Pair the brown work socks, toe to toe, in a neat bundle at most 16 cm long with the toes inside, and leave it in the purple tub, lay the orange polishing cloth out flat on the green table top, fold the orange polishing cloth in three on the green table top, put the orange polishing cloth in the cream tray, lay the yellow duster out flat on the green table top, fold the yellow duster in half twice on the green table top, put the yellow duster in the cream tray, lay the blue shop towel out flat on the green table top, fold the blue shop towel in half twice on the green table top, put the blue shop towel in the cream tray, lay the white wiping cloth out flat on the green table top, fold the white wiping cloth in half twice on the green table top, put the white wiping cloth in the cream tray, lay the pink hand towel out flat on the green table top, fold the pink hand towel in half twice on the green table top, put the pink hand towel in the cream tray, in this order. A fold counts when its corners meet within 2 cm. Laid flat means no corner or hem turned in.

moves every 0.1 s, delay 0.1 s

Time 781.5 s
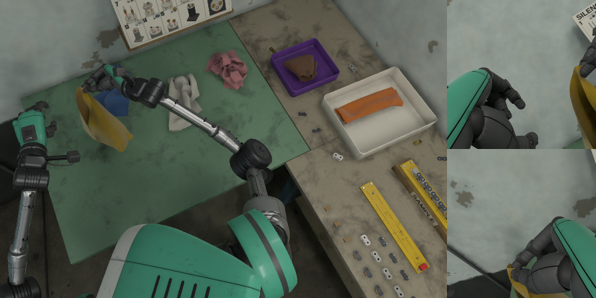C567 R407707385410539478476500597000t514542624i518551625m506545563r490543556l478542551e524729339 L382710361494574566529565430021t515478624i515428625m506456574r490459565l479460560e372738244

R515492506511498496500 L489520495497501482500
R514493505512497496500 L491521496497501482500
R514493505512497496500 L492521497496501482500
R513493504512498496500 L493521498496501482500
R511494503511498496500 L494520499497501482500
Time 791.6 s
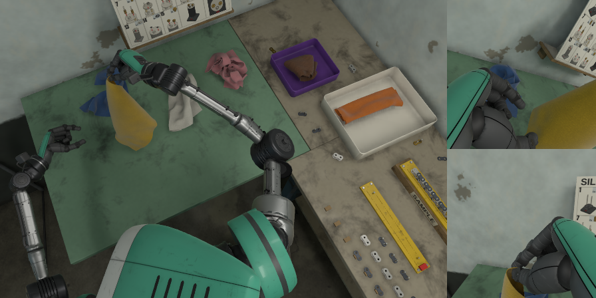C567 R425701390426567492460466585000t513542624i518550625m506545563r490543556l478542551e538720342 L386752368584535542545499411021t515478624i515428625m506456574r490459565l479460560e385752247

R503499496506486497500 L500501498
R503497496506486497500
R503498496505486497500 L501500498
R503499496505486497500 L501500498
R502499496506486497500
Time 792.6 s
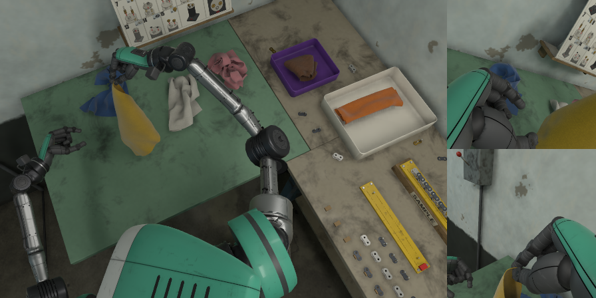C567 R428701385442577474423459548000t512542624i518550625m506545563r490543556l478541551e532716344 L386753366584535542545499411021t515478624i515428625m506456574r490459565l479460560e385752246

R502498495506486497500
R502499495506486497500 L500501498
R502499495506486497500
R502499496506486497500 L500501498
R502498495506486497500 L500500498
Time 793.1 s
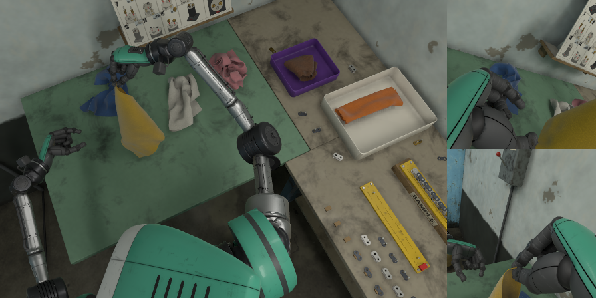C567 R430700383453583469412459524000t512542624i518550625m506545563r490543556l478542551e525712344 L386753366584535542545499411021t515478624i515428625m506456574r490459565l479460560e385753245

R502498495505486496500 L500501498
R502498495505487496500 L501500498
R502499495506487497500t504512496
R503499495506486497500 L500500498
R502499495506486497500 L500501498
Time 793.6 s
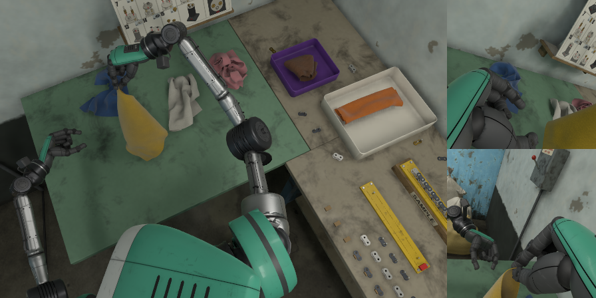C567 R431700381465588468407463498000t512542624i518550625m506545563r490543556l478542551e518705345 L386754365584535542545499411021t515478624i515428625m506456574r490459565l479460560e385753245

R502499495505486497500
R502499495506486497500 L500500499
R502498495506486497500 L500500498
R502498495505487497500
R501498496503492497500
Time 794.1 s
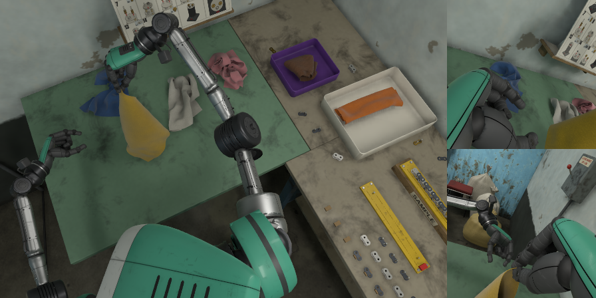C567 R433700379477593470409469472000t512543624i518550625m506545563r490543556l478541551e510697343 L386754364584535542545499411021t515478624i515428625m506456574r490459565l479460560e385753244

R501499498
L501500500
R501500500500500500500 L501500500
hold
hold
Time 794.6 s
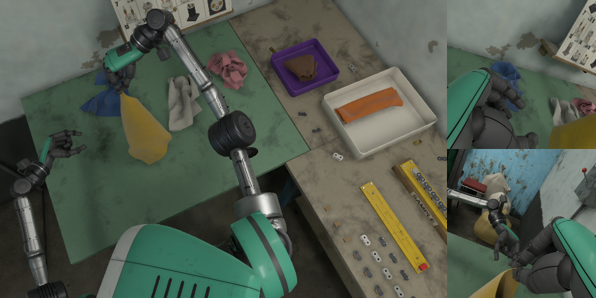C567 R433700378480594471410471467000t512543624i518550625m506545563r490543556l478542551e509695343 L386754364584535542545499411021t515478624i515428625m506456574r490459565l479460560e385753244

hold
hold
hold
hold
hold
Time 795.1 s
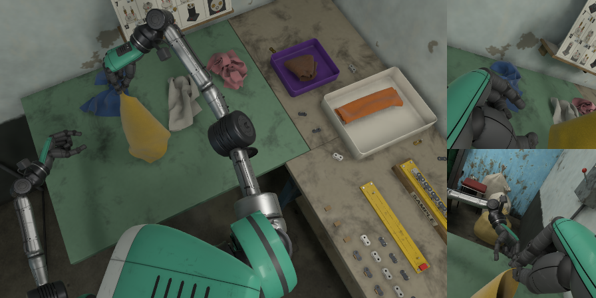C567 R433700378480594471410471467000t512543624i518550625m506545563r490543556l478541551e509695343 L386754364584535542545499411021t515478624i515428625m506456574r490459565l479460560e385753244

hold
hold
hold
hold
hold
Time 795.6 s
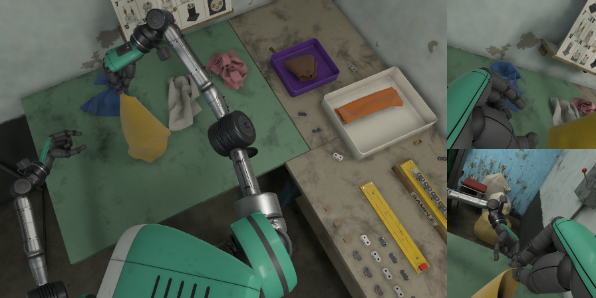C567 R433700378480594471410471467000t512543624i518550625m506545563r490543556l478541551e509695343 L386754364584535542545499411021t515478624i515428625m506456574r490459565l479460560e385753244

hold
hold
hold
hold
hold
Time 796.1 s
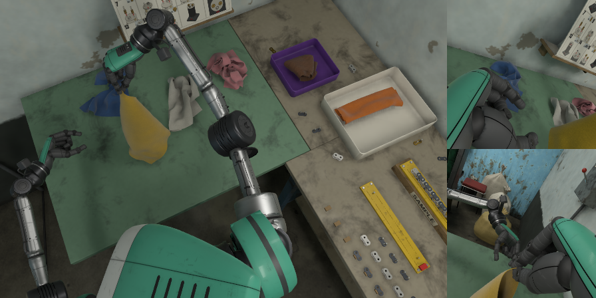C567 R433700378480594471410471467000t512543624i518550625m506545563r490543556l478541551e509695343 L386754364584535542545499411021t515478624i515428625m506456574r490459565l479460560e385753244

hold
hold
hold
hold
hold
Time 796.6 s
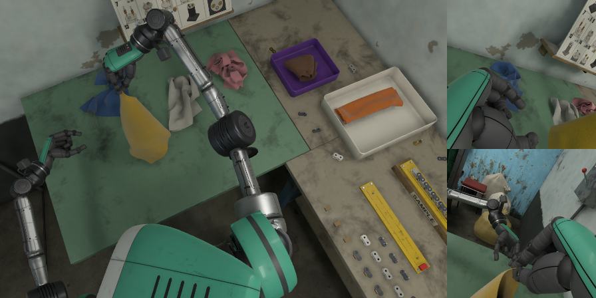C567 R433700378480594471410471467000t512543624i518550625m506545563r490543556l478542551e509695343 L386754364584535542545499411021t515478624i515428625m506456574r490459565l479460560e385753244

hold
hold
hold
hold
hold
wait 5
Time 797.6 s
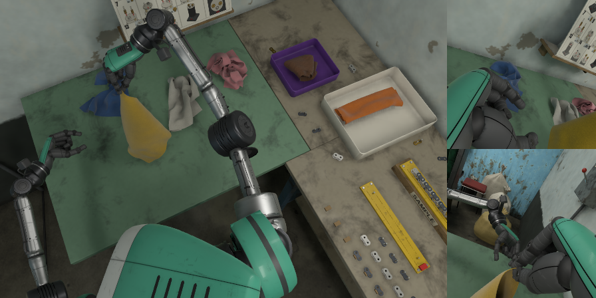C567 R433700378480594471410471467000t512543624i518550625m506545563r490543556l478541551e509695343 L386754364584535542545499411021t515478624i515428625m506456574r490459565l479460560e385753244

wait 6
R502499496500505501500 L502500500500502500500
R504499492499511501500e530522507 L503501500500505501500
R507499490498514501500 L504501500500506501500
R507498490498514501500 L505501500500506501500
R506497489498514502500 L504502500500506501500
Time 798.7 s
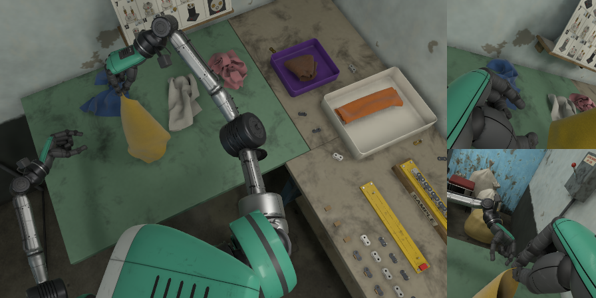C567 R435699375475593473407470481000t512543624i518550625m506545563r490543556l478542551e521704345 L387755364586535537539500408021t515478624i515428625m506456574r490459565l479460560e385752246

R506497489498514502500 L503501500500506501500
R506497489497514501500 L503501500500506501500
R506498490497514501500 L504502500500505501500
R505498489498514501500 L504501500500505501500
R506498489498514501500 L504502500500506501500
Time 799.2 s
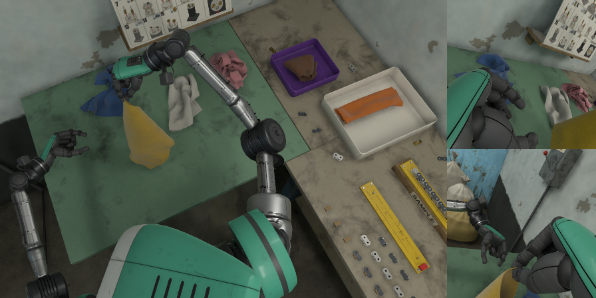C567 R437698370467592477406468505000t512542624i518550625m506545563r490543556l478542551e533711344 L389756364589537528530500405021t515478624i515428625m506456574r490459565l479460560e385750250

R506497489498514501500 L504501500500506501500
R506498490498514502500 L504501500499506501500
R505498490498513501500 L504501500499506501500
R505498490498513501500 L504501501500506501500
R505498489498514501500 L504502500500505501500
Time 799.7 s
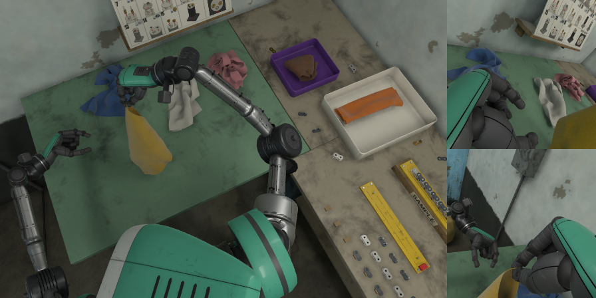C567 R440697365460590483410466529000t512542624i518550625m506545563r490543556l478541551e543713343 L391757364591538518520500402021t515478624i515428625m506456574r490459565l479460560e385747254

R506498489498514501500 L504501500500505501500
R506498489498514501500 L504501500500506501500
R506498489498514501500 L504501501500506501500
R505498489498514501500 L504502500500506501500
R505497489498514501500e512493498 L504502500500506501500
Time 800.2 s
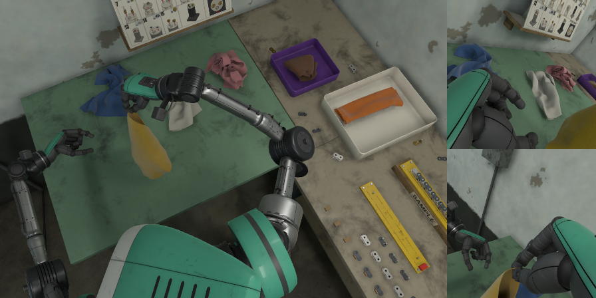C567 R442696360455589490421466551000t512542624i518550625m506545563r490543556l478541551e551712341 L393758364591540510510500401021t515478624i515428625m506456574r490459565l479460560e386745259

R505497489498514501500 L504501500500506501500
R505498489498514501500 L504501500499505501500
R505498489498514501500 L504500501500505502500
R505498489498514500500 L504502500500506502500
R506498489498514500500 L504501500500506501500
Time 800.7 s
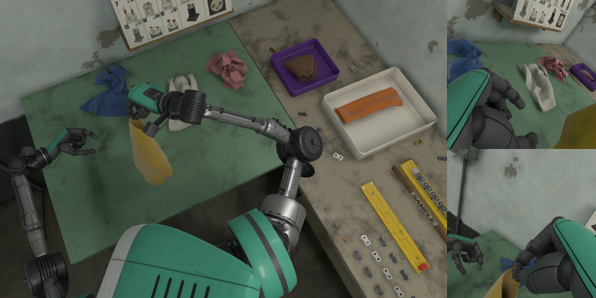C567 R445695355452588499437466570000t513542624i518550625m506545563r490543556l478542551e554709340 L395758363591542500500500400021t515478624i515428625m506456574r490459565l479460560e386741264

R505498490498513501500 L504502500499505501500
R503498493499508501500
L501500500500502500500
hold
L500499500500500500500
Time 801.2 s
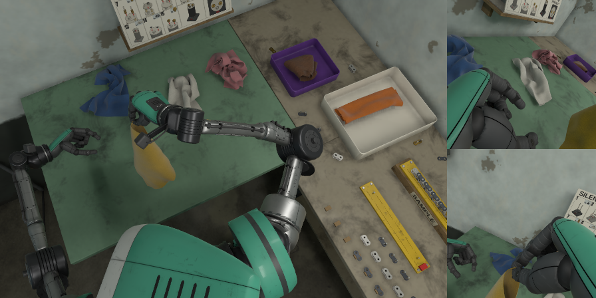C567 R446695352451587504448467579000t513542624i518550625m506545563r490543556l478542551e553708341 L397759363590542494494500400021t515478624i515428625m506456574r490459565l479460560e387739267

hold
hold
hold
hold
hold
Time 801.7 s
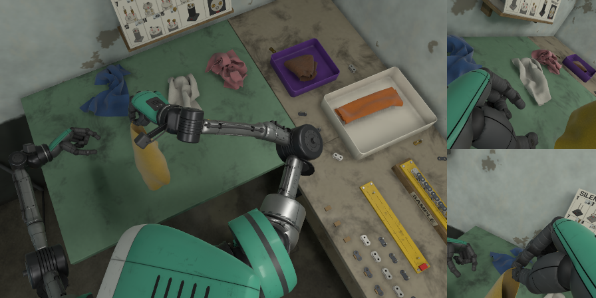C567 R446695352451587504448468579000t513542624i518550625m506545563r490543556l478541551e553708341 L397759363590542494494499400021t515478624i515428625m506456574r490459565l479460560e387739266

R500500500500501500500
hold
hold
hold
hold
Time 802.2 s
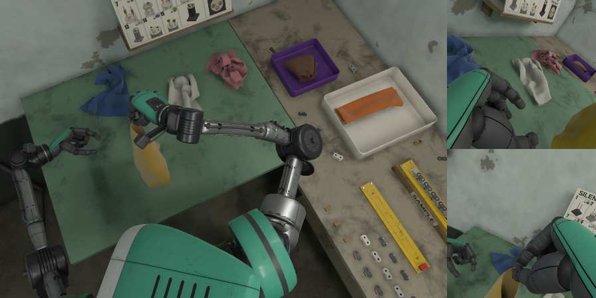C567 R446695352451587504449468579000t513542624i518550625m506545563r490543556l478541551e553708341 L397759363590542495494499400021t515478624i515428625m506456574r490459565l479460560e387739266

hold
hold
hold
hold
hold
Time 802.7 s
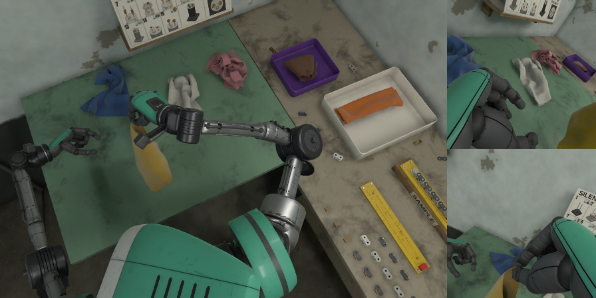C567 R446695352451587504449468579000t513542624i518550625m506545563r490543556l478541551e553708341 L397759363590542495494499400021t515478624i515428625m506456574r490459565l479460560e387739266

hold
hold
hold
hold
hold
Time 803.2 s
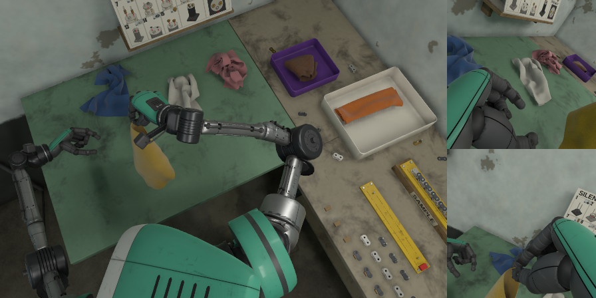C567 R446695352451587504449468579000t513542624i518550625m506545563r490543556l478542551e553708341 L397759363590542495494499400021t515478624i515428625m506456574r490459565l479460560e387739266

hold
hold
hold
hold
hold
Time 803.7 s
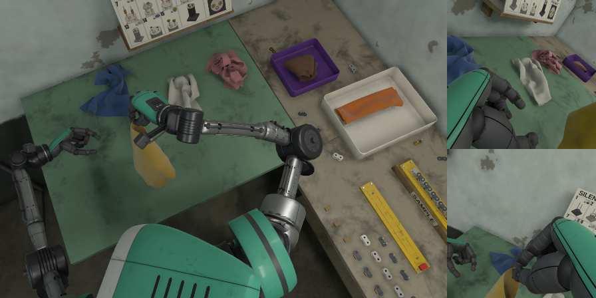C567 R446695352451587504449468579000t513542624i518550625m506545563r490543556l478541551e553708341 L397759363590542495494499400021t515478624i515428625m506456574r490459565l479460560e387739266

hold
hold
hold
hold
hold
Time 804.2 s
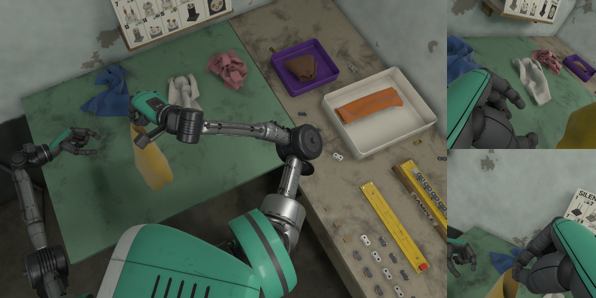C567 R446695352451587504449468579000t513542624i518550625m506545563r490543556l478541551e553708341 L397759363590542495494499400021t515478624i515428625m506456574r490459565l479460560e387739266

hold
hold
hold
hold
hold
